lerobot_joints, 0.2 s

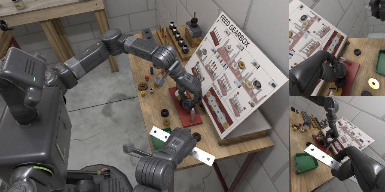R joints 106 59 -82 118 -96 43 -162, 508 -108 138, 25 28 -93, 62 69 37, 26, tips 15 25 124, 23 66 125, 6 66 125, -10 43 56, -22 42 51. L joints 107 36 -84 91 81 -66 26, 597 96 96, 0 0 -100, -85 53 0, 10, tips 14 -33 124, 24 -57 125, 6 -60 125, -10 -43 56, -22 -42 51. Torso joints 185. Base. Camera 404 -448 782, 2 67 -74, 98 -14 -10
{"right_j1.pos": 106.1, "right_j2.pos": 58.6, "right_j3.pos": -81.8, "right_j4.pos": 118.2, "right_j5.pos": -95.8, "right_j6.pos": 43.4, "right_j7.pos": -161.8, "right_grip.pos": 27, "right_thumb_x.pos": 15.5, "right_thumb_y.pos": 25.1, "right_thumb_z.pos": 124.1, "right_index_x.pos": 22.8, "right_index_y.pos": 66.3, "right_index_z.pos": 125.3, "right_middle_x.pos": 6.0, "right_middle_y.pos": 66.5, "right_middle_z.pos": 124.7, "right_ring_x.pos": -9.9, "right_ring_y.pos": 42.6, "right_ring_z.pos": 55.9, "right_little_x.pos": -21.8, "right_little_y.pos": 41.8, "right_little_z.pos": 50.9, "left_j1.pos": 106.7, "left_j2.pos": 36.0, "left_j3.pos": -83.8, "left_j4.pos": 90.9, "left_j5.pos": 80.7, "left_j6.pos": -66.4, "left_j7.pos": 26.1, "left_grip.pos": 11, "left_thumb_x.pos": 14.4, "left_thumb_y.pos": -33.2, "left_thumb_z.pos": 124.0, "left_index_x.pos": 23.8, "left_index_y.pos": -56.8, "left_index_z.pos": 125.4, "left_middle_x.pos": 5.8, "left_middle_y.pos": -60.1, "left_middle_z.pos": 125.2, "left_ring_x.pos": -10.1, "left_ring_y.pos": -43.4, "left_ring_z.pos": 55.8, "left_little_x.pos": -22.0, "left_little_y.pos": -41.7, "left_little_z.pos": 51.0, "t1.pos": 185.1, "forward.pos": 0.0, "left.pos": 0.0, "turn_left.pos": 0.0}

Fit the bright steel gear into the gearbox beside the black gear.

{"right_j1.pos": 106.1, "right_j2.pos": 58.6, "right_j3.pos": -81.8, "right_j4.pos": 118.2, "right_j5.pos": -95.7, "right_j6.pos": 43.4, "right_j7.pos": -161.8, "right_grip.pos": 12, "right_thumb_x.pos": 18.5, "right_thumb_y.pos": 50.0, "right_thumb_z.pos": 116.1, "right_index_x.pos": 21.3, "right_index_y.pos": 52.3, "right_index_z.pos": 120.7, "right_middle_x.pos": 5.6, "right_middle_y.pos": 56.5, "right_middle_z.pos": 121.4, "right_ring_x.pos": -10.1, "right_ring_y.pos": 42.9, "right_ring_z.pos": 55.8, "right_little_x.pos": -21.5, "right_little_y.pos": 41.7, "right_little_z.pos": 50.9, "left_j1.pos": 106.2, "left_j2.pos": 36.0, "left_j3.pos": -84.0, "left_j4.pos": 91.1, "left_j5.pos": 80.2, "left_j6.pos": -66.0, "left_j7.pos": 26.3, "left_grip.pos": 0, "left_thumb_x.pos": 14.1, "left_thumb_y.pos": -46.4, "left_thumb_z.pos": 119.5, "left_index_x.pos": 22.4, "left_index_y.pos": -51.8, "left_index_z.pos": 123.5, "left_middle_x.pos": 5.5, "left_middle_y.pos": -51.8, "left_middle_z.pos": 121.5, "left_ring_x.pos": -10.4, "left_ring_y.pos": -42.8, "left_ring_z.pos": 55.7, "left_little_x.pos": -21.4, "left_little_y.pos": -41.4, "left_little_z.pos": 50.5, "t1.pos": 185.1, "forward.pos": -0.1, "left.pos": 0.0, "turn_left.pos": 0.0}
